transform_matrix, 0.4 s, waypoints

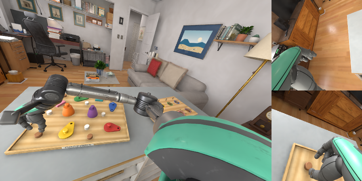R 562 -83 51, 0 -1 -100, 84 54 0, 15, tips 15 25 125, 15 68 125, 6 43 74, -10 40 66, -21 39 60. L 447 220 385, 0 0 -100, -100 0 0, 96, tips 15 12 123, 21 -106 124, 4 -106 125, -13 -107 122, -28 -104 102. Base. Head -55 20. Camera 178 -76 415, 43 -77 -47, -79 -57 21
right matrix: -0.540 0.842 0.004 0.562 0.842 0.540 -0.006 -0.083 -0.007 0.000 -1.000 0.051; gripper: 0.015; thumb: 0.015 0.025 0.125; index: 0.015 0.068 0.125; middle: 0.006 0.043 0.074; ring: -0.010 0.040 0.066; little: -0.021 0.039 0.060
left matrix: 0.001 -1.000 -0.002 0.447 -1.000 -0.001 0.000 0.220 0.000 0.002 -1.000 0.385; gripper: 0.096; thumb: 0.015 0.012 0.123; index: 0.021 -0.106 0.124; middle: 0.004 -0.106 0.125; ring: -0.013 -0.107 0.122; little: -0.028 -0.104 0.102
base: 0.000 0.000 0.000
head: -0.964 0.354

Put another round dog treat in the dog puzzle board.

right matrix: -0.540 0.842 0.004 0.560 0.842 0.540 -0.006 -0.083 -0.008 0.000 -1.000 0.023; gripper: 0.016; thumb: 0.015 0.026 0.125; ring: -0.010 0.040 0.065
left matrix: 0.000 -1.000 -0.001 0.447 -1.000 0.000 0.001 0.220 -0.001 0.001 -1.000 0.386
